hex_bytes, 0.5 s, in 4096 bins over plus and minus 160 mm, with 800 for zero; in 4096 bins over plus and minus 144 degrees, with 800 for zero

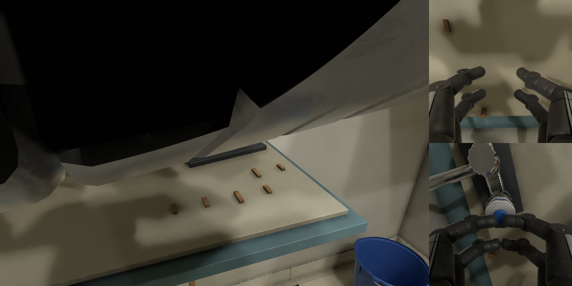R -68 207 633, 0 100 0, 16 0 -99, 5, tips 18 -11 130, 18 10 130, -18 8 130, -18 -8 130. L -228 197 457, 0 100 0, -97 0 -24, 42, tips 18 29 146, 18 -29 147, -18 -29 146, -18 29 147. Base. Camera 336, -1 41 91, 100 3 0

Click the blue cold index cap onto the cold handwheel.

804800855800800800FFF80083C7FD8007F48018007ED80080080C8007FD800802800800800A9E800800800800800800800800800800800800800800800
